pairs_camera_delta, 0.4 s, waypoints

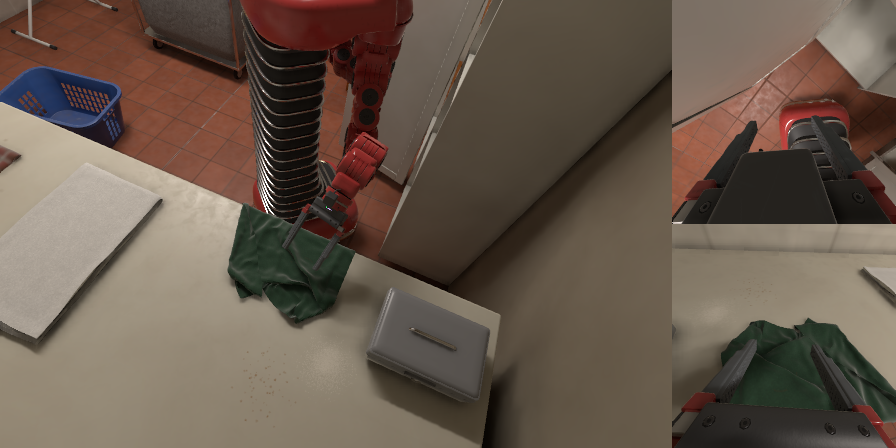R -80 73 841, -54 84 10, -81 -55 21, 80. L 207 -650 1680, -12 52 84, 38 81 -45, 80. Camera 1750, 12 -52 -84

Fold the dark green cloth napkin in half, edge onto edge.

R: position x=-74 y=+42 z=-31 rotation rx=+3.2 ry=+3.8 rz=-0.1 | L: position x=+0 y=+0 z=+0 rotation rx=+0.0 ry=+0.1 rz=+0.0
